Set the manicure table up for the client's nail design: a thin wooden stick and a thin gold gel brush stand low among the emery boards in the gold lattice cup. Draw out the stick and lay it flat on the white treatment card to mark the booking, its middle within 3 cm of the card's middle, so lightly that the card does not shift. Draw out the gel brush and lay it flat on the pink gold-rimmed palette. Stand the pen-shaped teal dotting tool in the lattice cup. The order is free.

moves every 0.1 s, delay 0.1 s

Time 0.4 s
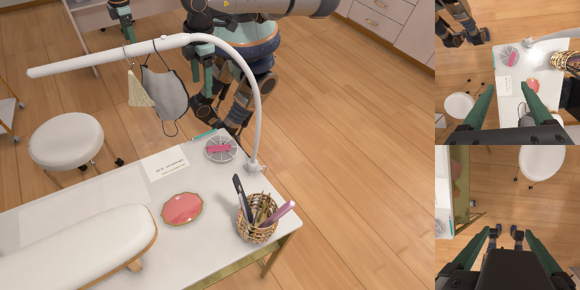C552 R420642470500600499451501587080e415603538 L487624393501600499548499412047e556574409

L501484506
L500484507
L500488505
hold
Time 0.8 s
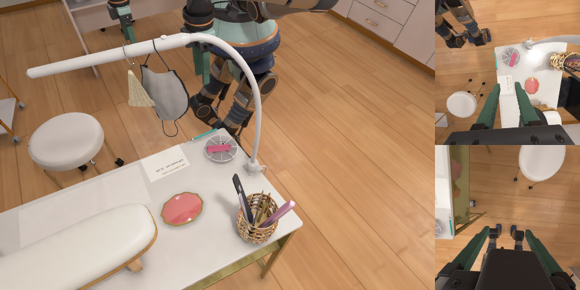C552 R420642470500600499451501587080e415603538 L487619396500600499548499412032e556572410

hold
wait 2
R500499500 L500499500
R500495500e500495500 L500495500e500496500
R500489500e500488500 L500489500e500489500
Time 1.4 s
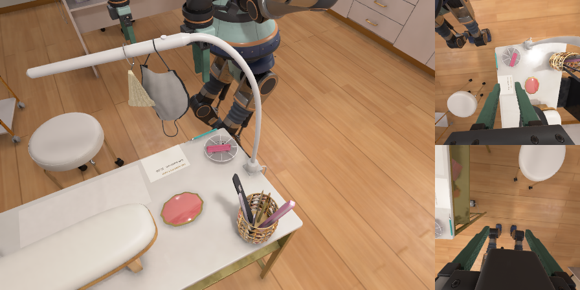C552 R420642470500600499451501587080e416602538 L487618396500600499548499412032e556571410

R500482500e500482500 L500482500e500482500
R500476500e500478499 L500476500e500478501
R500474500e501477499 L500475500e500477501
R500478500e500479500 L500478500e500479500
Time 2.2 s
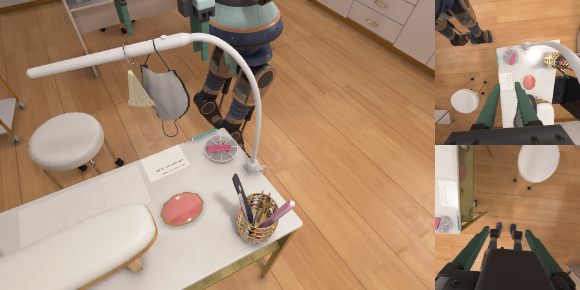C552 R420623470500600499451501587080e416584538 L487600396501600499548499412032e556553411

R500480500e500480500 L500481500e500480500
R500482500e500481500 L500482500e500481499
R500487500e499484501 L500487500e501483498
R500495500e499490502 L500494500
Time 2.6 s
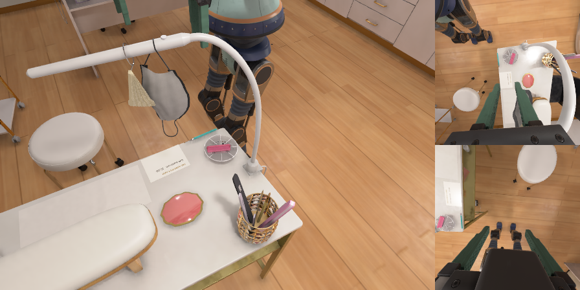C552 R420615470500600499451501587080e416576538 L487592396500600499548499412032e556545410

Re500499500
hold
hold
hold
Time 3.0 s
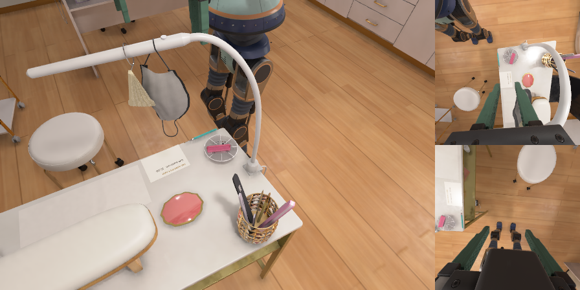C552 R420615470500600499451501587080e416576538 L487591396500600499548499412032e556544410

L497489495498502504500
L494477488496504509500
L495467482494506512500
L496462477493507514500
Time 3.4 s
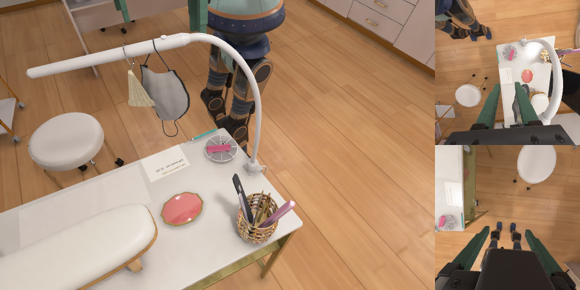C552 R420615470500600499451501587080e416576538 L486584392491600496544500410032e559545411

L500463471493508515500
L505469464493508515500
L512481457494507514500
L517494454495507513500
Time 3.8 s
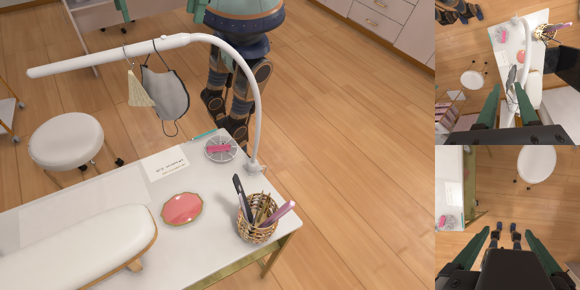C552 R420615470500600499451501587080e416576538 L487569378468594488533499406032e564550410

L520509454496507511500
L520521457496507509500
L519530462497506507500
L518536467497506505500
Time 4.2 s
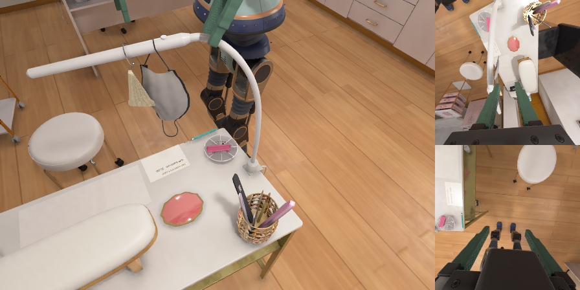C552 R420615470500600499451501587080e416576538 L496574359452587488523499403032e567565407

L517540470497505505500
L516542473498505504500
L516543476498505504500
L517544479497504504500
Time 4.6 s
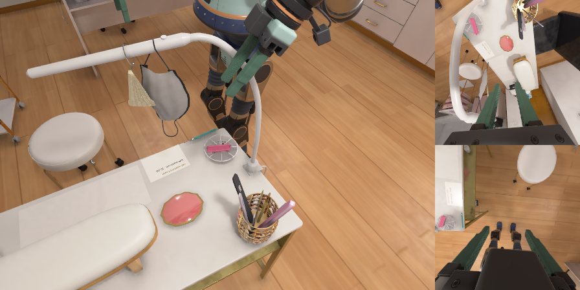C552 R420615470500600499451501587080e416576538 L504592346445583489515497401032e568581405

L518546481497504504500e498535502
L519547482497504503500e499529505
L521547485496503503500
L521547488496502504500
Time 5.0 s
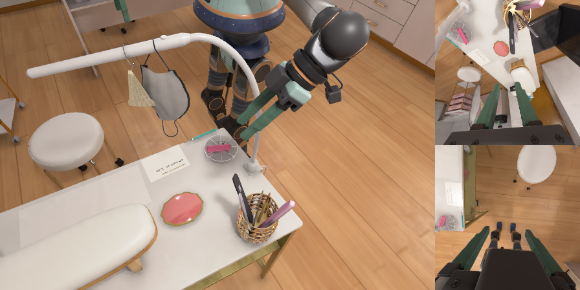C552 R420615470500600499451501587080e415575538 L512612337439578489509493401032e567597407

L522546491496502503500
L523547494496502503500
L523547497496502503500
L523546499495501503500
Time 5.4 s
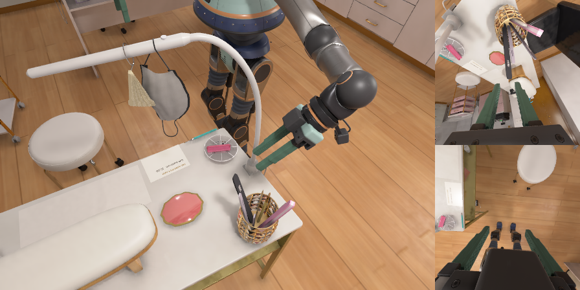C552 R420615470500600499451501587080e415575538 L522633334434574487506488401032e567608411

L524547502495501503500
L525546504495500503500
L521538504495500503500
L515529505496500502500
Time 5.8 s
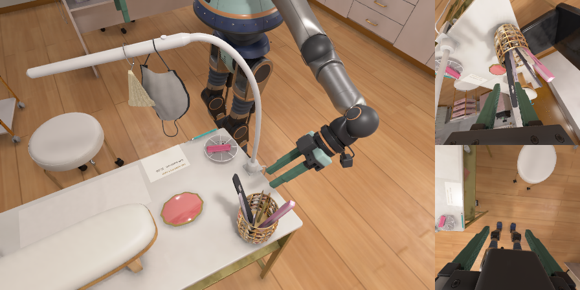C552 R420615470500600499451501587080e415575538 L534655335429568482505480402032e568617417

L508515503
hold
hold
hold
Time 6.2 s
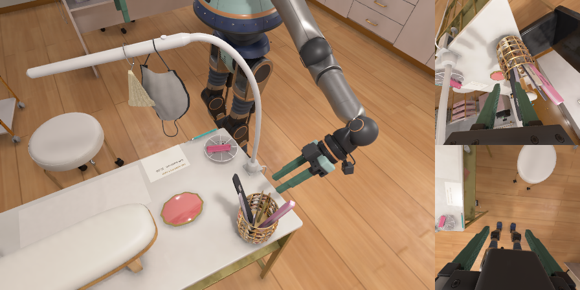C552 R420615470500600499451501587080e416575538 L536659336429568481506478403032e569618418

hold
L500500500
L500502499500500500482
L499504497
L498506495499499500500
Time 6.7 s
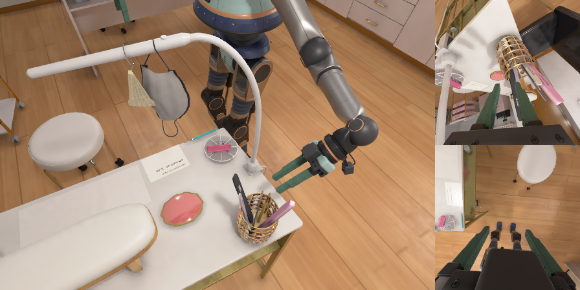C552 R420615470500600499451501587080e416575538 L536660335429568481506478403026e568618417

L498509495
L497511496
L496509496
L496509497
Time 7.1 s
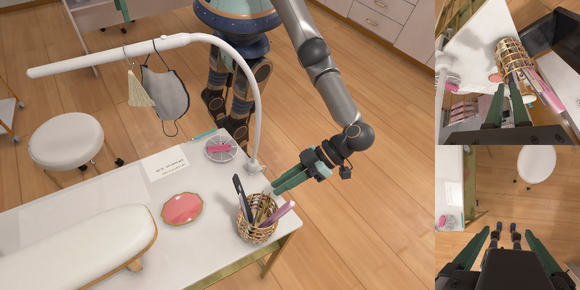C552 R420615470500600499451501587080e416575538 L535663333429568480507477403014e565617416

L496509498
L496508498
L497507498
L498504498500500501500
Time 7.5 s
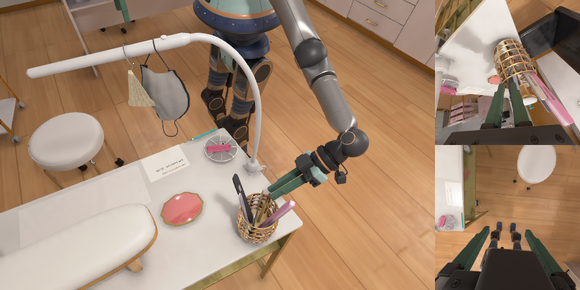C552 R420615470500600499451501587080e416575538 L533667332429568480507478403014e563617414

hold
hold
hold
L500500501500500500486
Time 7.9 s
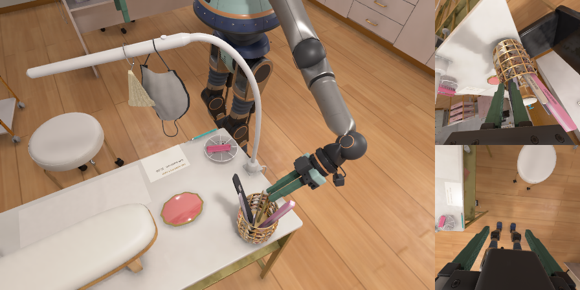C552 R420615470500600499451501587080e416575538 L533668332429567479507478403014e562616413

hold
hold
hold
L500498500
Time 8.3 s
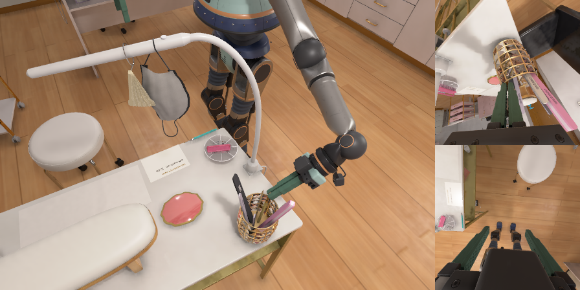C552 R420615470500600499451501587080e416575538 L533668332429567480507478403003e562616414

L500495500
L501490501
L501483501
L501476502
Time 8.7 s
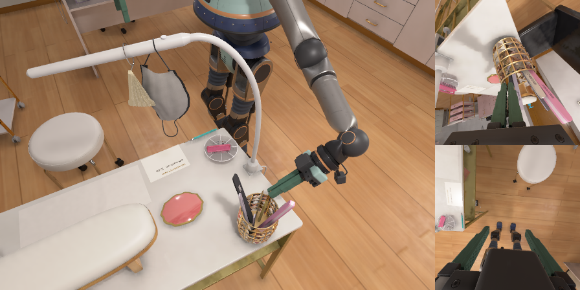C552 R420615470500600499451501587080e416575538 L533663332429567480507478403003e564617415

L501469503
L501464504
L501462504e513493502
L502463503
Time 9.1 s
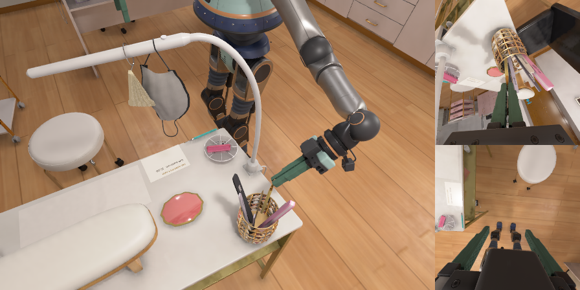C552 R420615470500600499451501587080e416575538 L533648334429567479507477403003e570616417

L501467503
L501475502
L501483501
L500490501
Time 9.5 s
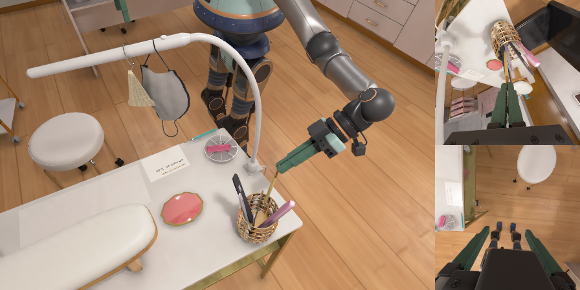C552 R420615470500600499451501587080e416575538 L534637335429567480507478403003e572613417

L500496500
hold
hold
hold
L491489498496502500500
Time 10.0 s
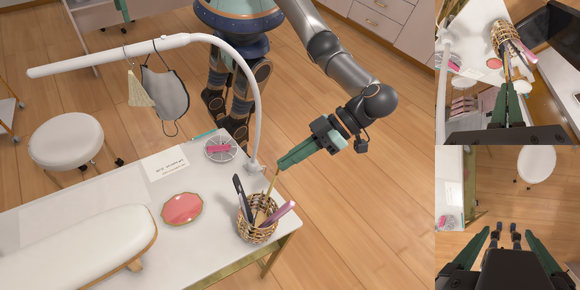C552 R420615470500600499451501587080e416575538 L534636335429567480506478403003e572613417

L482476497491505501500
L475466497487507502500
L469459498485508503500
L466457501484508504500
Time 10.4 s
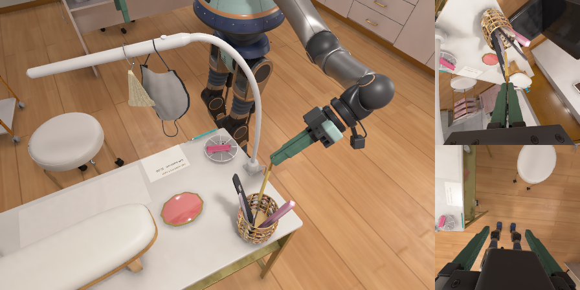C552 R420615470500600499451501587080e416575538 L523622334425562475498461408003e570612415

L465456505483509504500
L465456509483509504500
L466456512484509504500
L466457515484509504500e498497497
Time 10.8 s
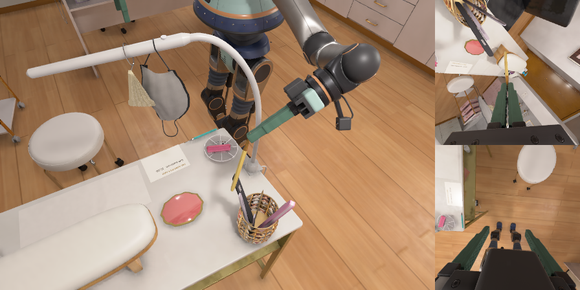C552 R420615470500600499451501587080e416575538 L510605337419552471490441420003e568612414

L467458517483509504500
L468459520483509503500
L469459523484508503500
L470459526484508503500
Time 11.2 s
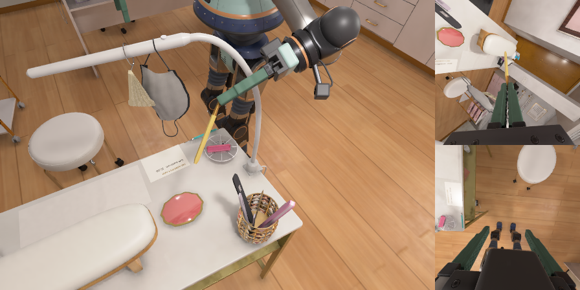C552 R420615470500600499451501587080e416575538 L493584346413540471483420442003e567610412

L472462528483508503500
L472465530483508503500
L472468532483509503500
L471474536483509502500e500493497
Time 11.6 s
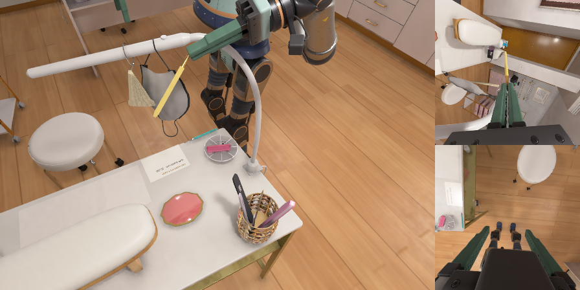C552 R420615470500600499451501587080e416575538 L482570358409531472481409463003e565607410

L470481539483509501500
L470490541484509500500
L469498542484509499500
L469508542484509498500
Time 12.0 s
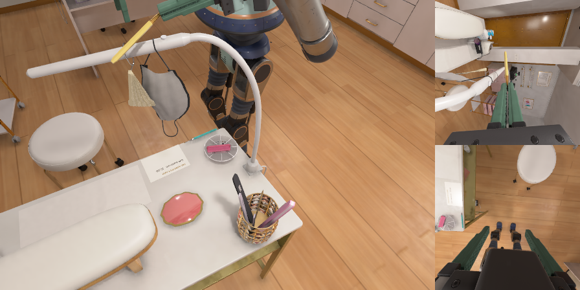C552 R420615470500600499451501587080e416575538 L469564375406524478477403491003e565605409

L471516542485509497500
L473526538486509496500
L476535532487508494500e503500502
L480545525488505491500
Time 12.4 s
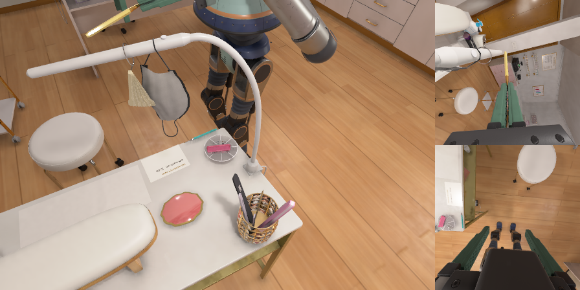C552 R420615470500600499451501587080e416575538 L456573393404525485472405516003e565606409

L484551517489503490500
L489554508490502490500
L493555500490500489500
L497556495491499488500
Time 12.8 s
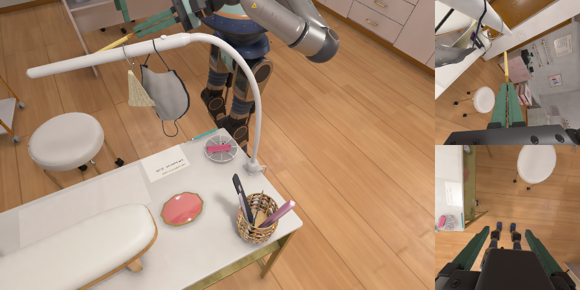C552 R420615470500600499451501587080e416575538 L449595399409537484460415533003e567607411

L500557492492498488500
L503556488492497489500
L506554486492496489500
L508554484492496488500
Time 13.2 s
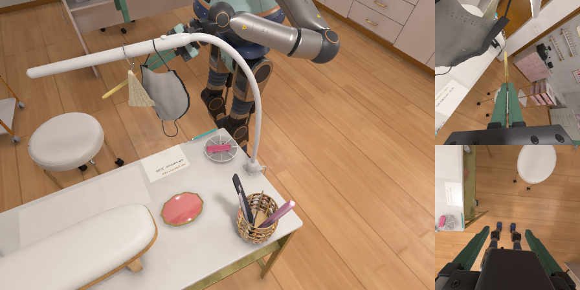C552 R420615470500600499451501587080e416575538 L450623393418551474443430542003e569609413

L510553484491496488500e499510505
L513553483491496488500e499513507
L515553483492497487500e499515508
L517552482492497487500
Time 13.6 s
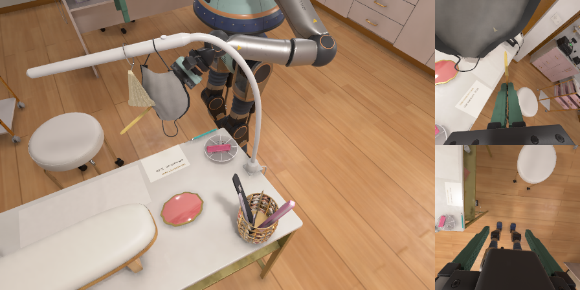C552 R420615470500600499451501587080e416575538 L455644387429560463430445546003e568614415

L518550482491497488500
L520550482491496488500
L521548480491496488500
L522546476490497488500
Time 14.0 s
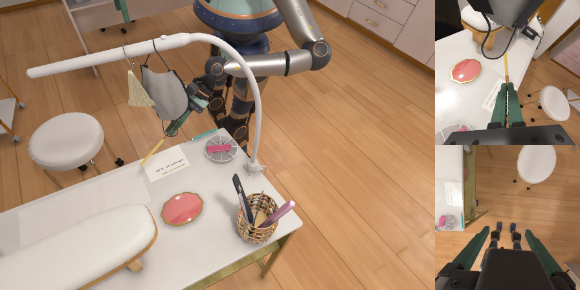C552 R420615470500600499451501587080e416575538 L463666378443566452419465548003e567621419

L522543472490497487500e493516509
L522536466490496488500
L521528461490495489500
L516519461491496491500
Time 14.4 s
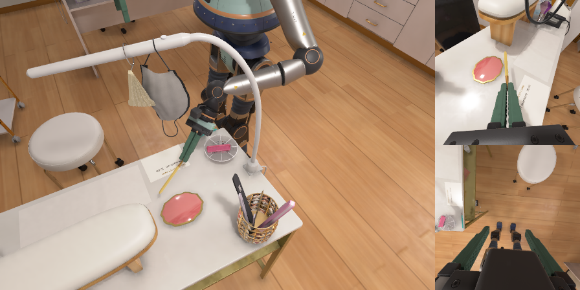C552 R420615470500600499451501587080e416575538 L473683364458567439412488547003e563626421

L510512466493497494500
L506509476496498496500
L502510487498498498500
L500509495499499499500
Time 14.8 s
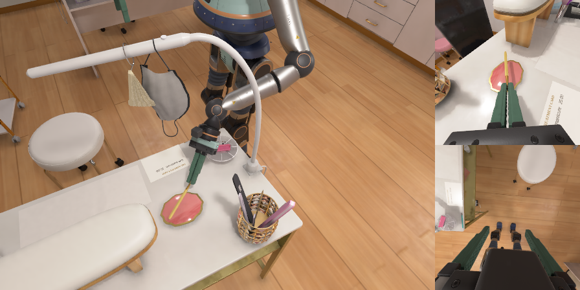C552 R420615470500600499451501587080e416575538 L477690351467565431410500543003e558628421

L500508500
L500504501
hold
hold
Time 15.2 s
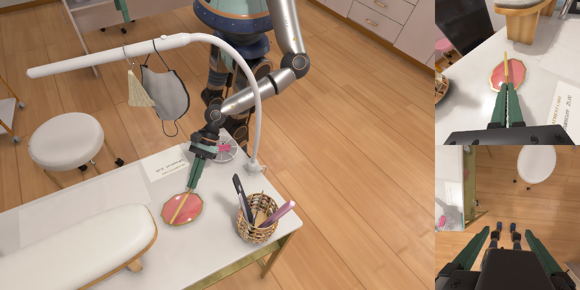C552 R420615470500600499451501587080e416575538 L477692351468565431410501543003e557630422

L500502500
L499505500500500501500
L499507500
L500507499
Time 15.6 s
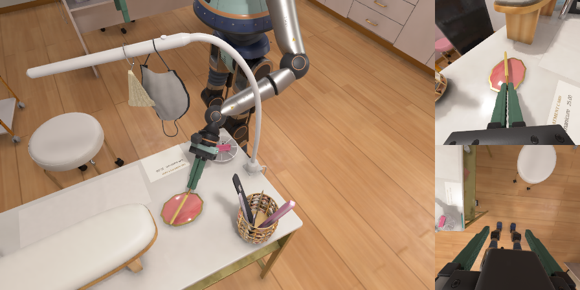C552 R420615470500600499451501587080e416575538 L477694351467564431410500543003e556630422

L500508500
L499508500
L500506500
L500505500
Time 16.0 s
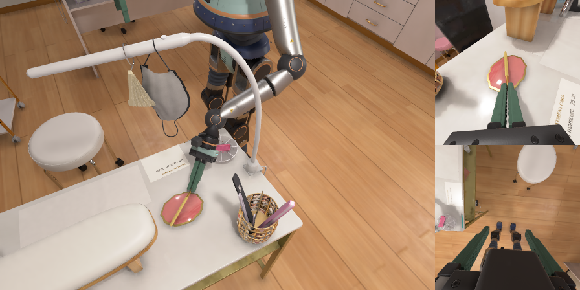C552 R420615470500600499451501587080e416575538 L477697351467564431410500543003e555632423

L500504500
L500502500
L500501500
L500501500500500500517
